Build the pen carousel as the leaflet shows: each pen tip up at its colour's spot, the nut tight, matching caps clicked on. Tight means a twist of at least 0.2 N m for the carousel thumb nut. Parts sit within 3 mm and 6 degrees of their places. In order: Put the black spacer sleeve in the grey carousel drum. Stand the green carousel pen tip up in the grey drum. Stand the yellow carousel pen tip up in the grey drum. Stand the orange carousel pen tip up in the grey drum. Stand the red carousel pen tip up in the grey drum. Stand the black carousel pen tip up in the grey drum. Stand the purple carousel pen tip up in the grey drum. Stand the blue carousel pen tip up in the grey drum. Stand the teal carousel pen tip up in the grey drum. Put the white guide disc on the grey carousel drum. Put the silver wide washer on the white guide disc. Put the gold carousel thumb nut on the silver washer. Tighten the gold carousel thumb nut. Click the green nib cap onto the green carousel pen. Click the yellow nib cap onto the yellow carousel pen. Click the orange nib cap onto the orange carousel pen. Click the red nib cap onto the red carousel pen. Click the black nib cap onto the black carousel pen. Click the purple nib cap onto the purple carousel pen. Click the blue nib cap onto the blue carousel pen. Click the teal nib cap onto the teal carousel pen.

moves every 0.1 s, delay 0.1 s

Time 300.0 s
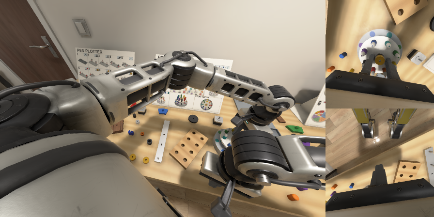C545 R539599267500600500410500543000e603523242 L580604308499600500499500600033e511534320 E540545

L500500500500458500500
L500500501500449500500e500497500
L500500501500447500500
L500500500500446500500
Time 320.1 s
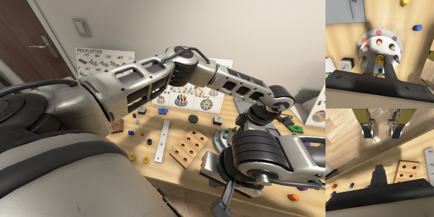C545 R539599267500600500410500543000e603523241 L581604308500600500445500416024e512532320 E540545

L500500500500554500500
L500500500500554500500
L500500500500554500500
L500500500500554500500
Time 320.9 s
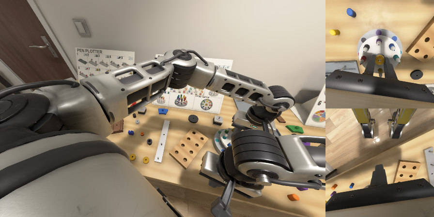C545 R539599267500600500410500543000e603523241 L581604308500600500416500555024e511534320 E540545

L500500500500554500500
L500500500500554500500
L500500500500542500500
L500500500500521500500
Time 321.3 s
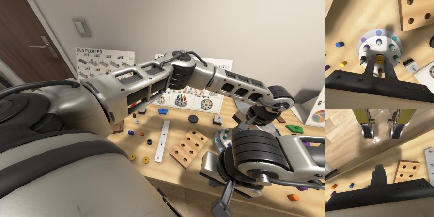C545 R539599267500600500410500543000e603523241 L581604308500600500488500599024e511535320 E540545

hold
hold
L500500500500500500510
L500500500500500500509
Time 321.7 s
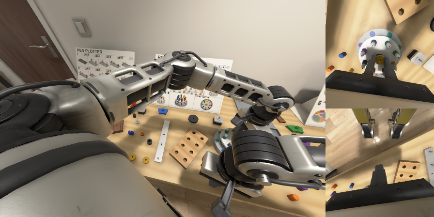C545 R539599267500600500410500543000e603523241 L581604308500600500498500600024e511535321 E540545

L500500500500496500500
L500500500500478500500
L500500500500459500500
L500500500500449500500e502496499
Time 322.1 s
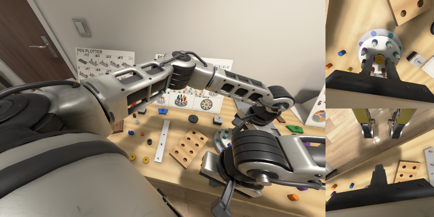C545 R539599267500600500410500543000e603523241 L581605308500600500485500599033e511535321 E540545

L500500500500446500500
L500500500500446500500
L500500500500446500500
L500500500500447500500
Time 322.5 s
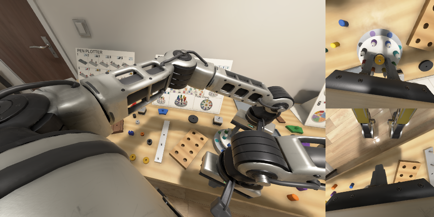C545 R539599267500600500410500543000e603523242 L581605308500600500421500561033e511534320 E540545

L500500500500447500500
L500500500500446500500
L500500500500446500500
L500500500500447500500
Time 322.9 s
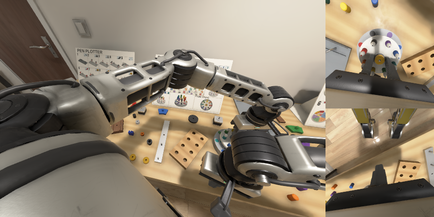C545 R539599267500600500410500543000e603523242 L581605308500600500401500487033e512534320 E540545

L500500500500447500500
L500500500500446500500
L500500500500446500500e502493499
L500500500500446500500
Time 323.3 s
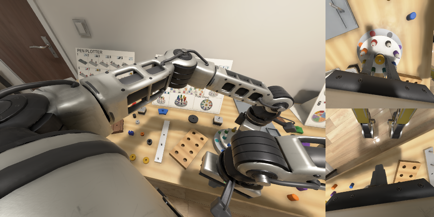C545 R539599267500600500410500543000e603523242 L581605308500600500439499421033e512533320 E540545

L500499500501447500500
L500500499500447500500
L500500499500446500500
L500500500500446500500
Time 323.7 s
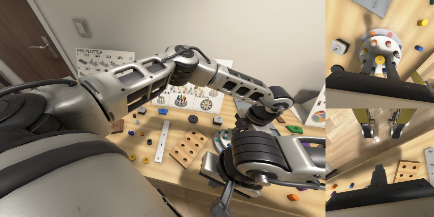C545 R539599267500600500410500543000e603523242 L581605308500600500512500401033e512531320 E540545

L500500500500447500500
L500500500500447500500
L500500500500446500500
L500500500500446500500
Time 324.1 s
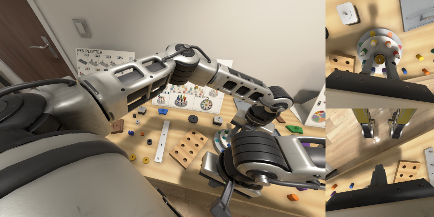C545 R539599267500600500410500543000e603523242 L581605308500600500579500439033e512530320 E540545

L500500500500446500500
L500500500500447501500
L500500500500447501500
L500500500500446500500
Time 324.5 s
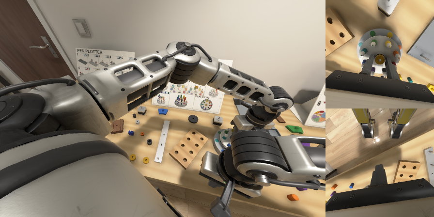C545 R539599267500600500410500543000e603523242 L581605308500600500599500512033e513529319 E540545

L500500500500450500500
L500500501500468500500
L500500501500488500500
L500500500
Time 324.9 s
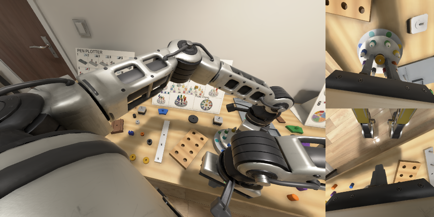C545 R539599267500600500410500543000e603523242 L581605308500600500570500572033e513528319 E540545

hold
L500500500500500500467
L500500500
hold
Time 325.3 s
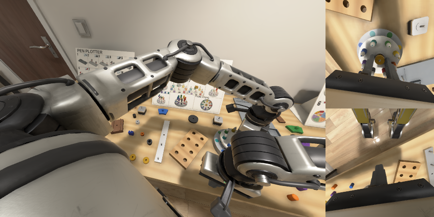C545 R539599267500600500410500543000e603523242 L581605308500600500569500572024e513528319 E540545

hold
L500500500500504500500
L500500500500522500500
L500500500500541500500
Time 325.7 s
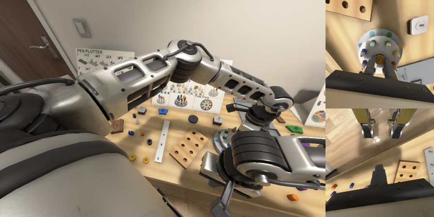C545 R539599267500600500410500543000e603523242 L581605308500600500573500568024e513528319 E540545

L500500500500551500500
L500500500500554500500
L500500500500554500500
L500500500500553500500
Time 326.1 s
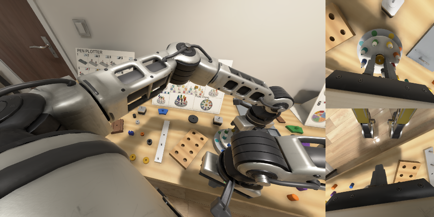C545 R539599267500600500410500543000e603523242 L581605308500600500600500501024e512530319 E540545

L500500500500553500500
L500500500500554500500
L500500500500554500500
L500500500500554500500
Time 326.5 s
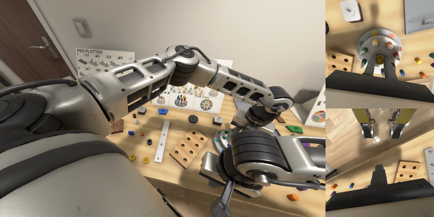C545 R539599267500600500410500543000e603523242 L581605308500600500571500430024e512531320 E540545

L500500500500554500500
L500500500500553500500
L500500500500553500500
L500500500500554500500
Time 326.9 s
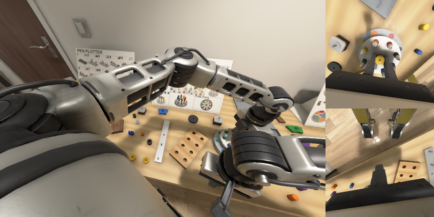C545 R539599267500600500410500543000e603523242 L581605308500600500502500400024e512532320 E540545

L500500500500554500500
L500500500500554500500
L500500500500553500500
L500500500500553500500
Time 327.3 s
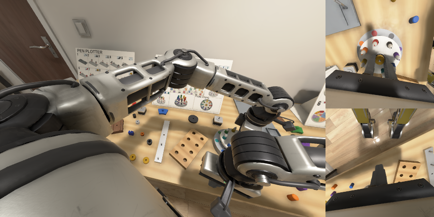C545 R539599267500600500410500543000e603523242 L581605308500600500430500429024e512533320 E540545

L500500500500554500500
L500500500500554500500
L500500500500554500500
L500500500500553500500
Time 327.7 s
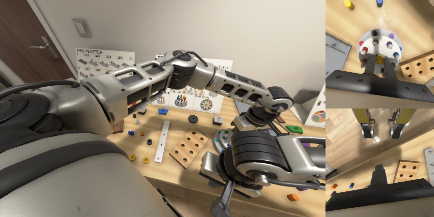C545 R539599267500600500410500543000e603523242 L581605308500600500400500499024e511534320 E540545

L500500500500553500500
L500500500500554500500
L500500500500554500500
L500500500500554500500
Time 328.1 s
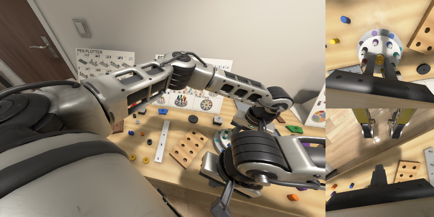C545 R539599267500600500410500543000e603523242 L581605308500600500435500576024e511535321 E540545

L500500500500554500500
L500500500500550500500
L500500500500531500500
L500500500500512500500
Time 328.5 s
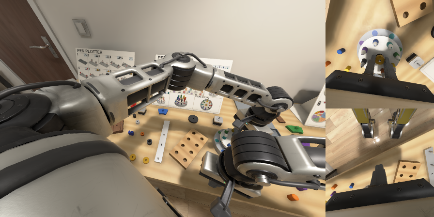C545 R539599267500600500410500543000e603523242 L581605308500600500493500600024e511535321 E540545

hold
hold
L500500500500500500510
L500500500500500500509
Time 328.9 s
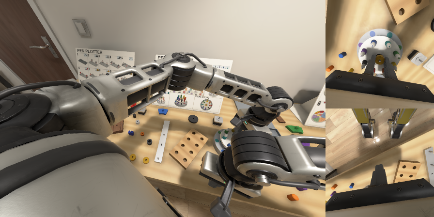C545 R539599267500600500410500543000e603523242 L581605308500600500498500600024e511535321 E540545

hold
hold
L500500500500496500500
L500500500500478500500e500496500
L500500500500458500500
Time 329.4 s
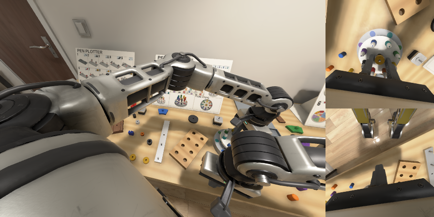C545 R539599267500600500410500543000e603523242 L581605308500600500496500600033e511535321 E540545

L500500500500449500500
L500499500500447500500
L500500500500446500500
L500500500500446500500
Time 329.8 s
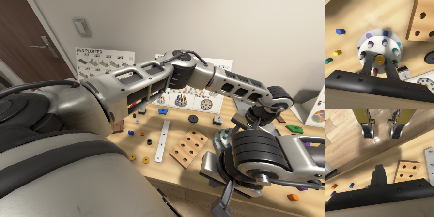C545 R539599267500600500410500543000e603523241 L581605308500600500434500575033e511534320 E540545

L500500500500446500500
L500500500500447500500
L500500500500447500500
L500500500500446500500
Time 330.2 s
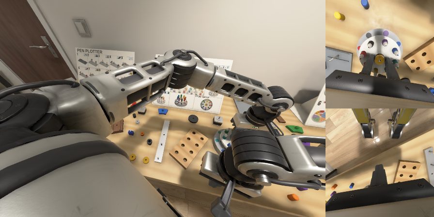C545 R539599267500600500410500543000e603523241 L581605308500600500400500506033e511534320 E540545

L500500500500446500500
L500500500500446500500e502496499
L500500500500447500500
L500500500500447500500
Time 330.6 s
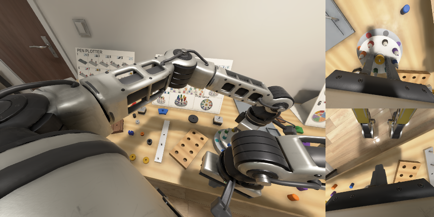C545 R539599267500600500410500543000e603523241 L581605308500600500425500434033e512533320 E540545

L500500500500446500500
L500500500500446500500
L500500500500447500500
L500500500500447500500
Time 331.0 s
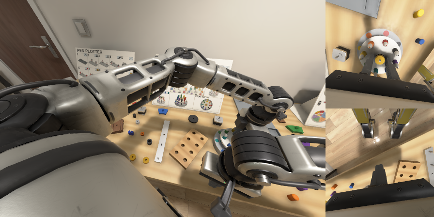C545 R539599267500600500410500543000e603523242 L581605308500600500494500400033e512532320 E540545

L500500500500446500500
L500500499500450500500
L500500499500468500500
hold
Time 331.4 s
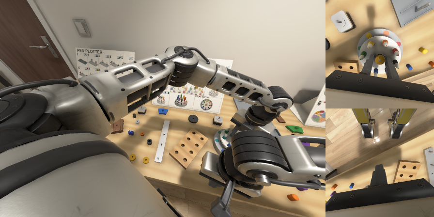C545 R539599267500600500410500543000e603523242 L581605308500600500569500428033e512531320 E540545

hold
hold
L500500500500500500467
hold
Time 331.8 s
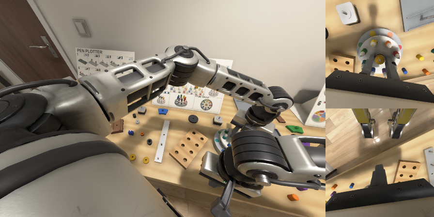C545 R539599267500600500410500543000e603523242 L581605308500600500572500431033e512531320 E540545

hold
hold
L500500500500511500500
L500500500500531500500
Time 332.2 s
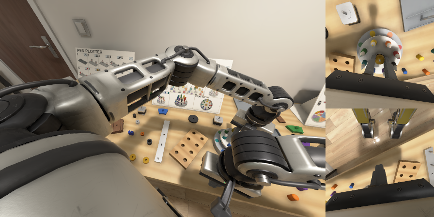C545 R539599267500600500410500543000e603523242 L581605308500600500572500430024e512531320 E540545

L500500500500546500500
L500500500500552500500e502498499
L500500500500552500500
L500500500500552500500
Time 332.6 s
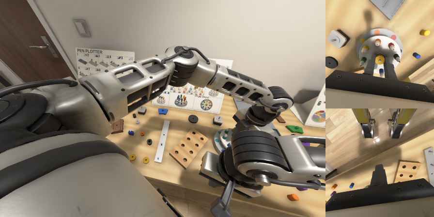C545 R539599267500600500410500543000e603523242 L580605308500600500513500401024e512532320 E540545

L500500500500552500500
L500500500500552500500
L500500500500552500500
L500500500500552500500
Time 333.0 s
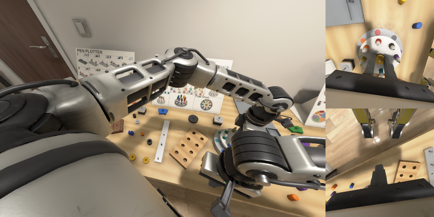C545 R539599267500600500410500543000e603523242 L580605308500600500442500419024e512532320 E540545

L500500500500552500500
L500500500500552500500
L500500499500553500500
L500500499500553500500
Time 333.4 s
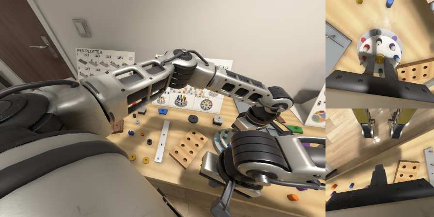C545 R539599267500600500410500543000e603523242 L581605308500600500402500480024e512533320 E540545

L500500500500542500500
L500500500500523500500
hold
hold
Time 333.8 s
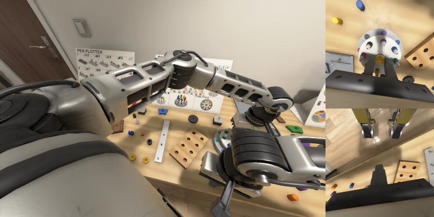C545 R539599267500600500410500543000e603523242 L581605308500600500403500526025e511534320 E540545

hold
hold
L500500500500515500500
L500500500500526500500
L500500500500521500500
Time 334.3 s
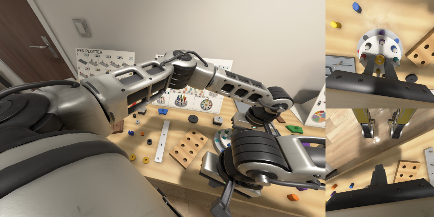C545 R539599267500600500410500543000e603523242 L581605308500600500408500538026e511534320 E540545

hold
hold
hold
hold
L500500500500500500510
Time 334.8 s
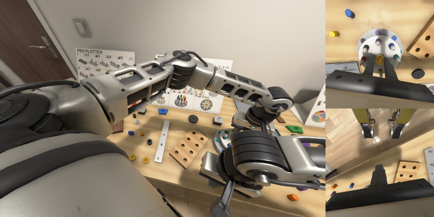C545 R539599267500600500410500543000e603523242 L581605308500600500413500549025e511534320 E540545

L500500500500500500507
hold
hold
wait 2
L500494500
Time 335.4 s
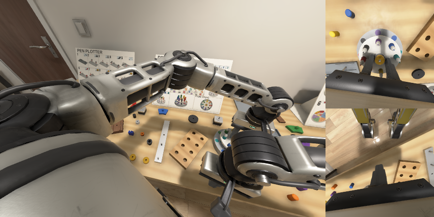C545 R539599267500600500410500543000e603523242 L581605308500600500413500549032e511534320 E540545

L500482500
L498469502
L494459505
R506500501500500500531 L484461512501499500500
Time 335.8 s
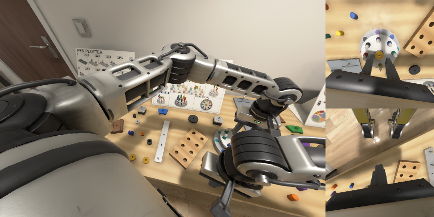C545 R539599267500600500410500543000e603523242 L580594309500600500413500549032e509528322 E540545

R516500503 L471475523503498499500
R529500507 L461490532504497498500
R540500509 L457497535504497498500
R547500510 L456499534504497499540e454492521
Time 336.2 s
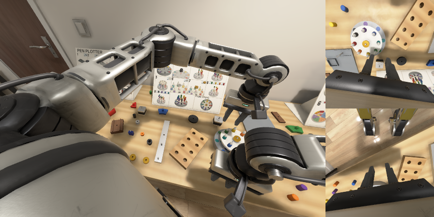C545 R548599269500600500410500543031e607523237 L567587319503600505412500547032e498523330 E540545

R550500510 L457500534504497499540e454493517
R551500511 L457500534504497499540e453496514
R552500512 L456500535505497499500e453498511
R552500511 L456500535505497499500e454497507
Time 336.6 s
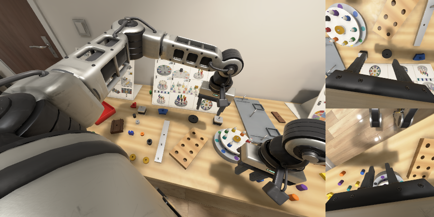C545 R569599273500600500410500543031e614523223 L549586333505599511410500543078e478520338 E540545

R551499511 L457501534504497499500
R551499511 L457500534504497499500
R551500511 L457500535504497499500
R551501511e502501493 L457500535505497499500
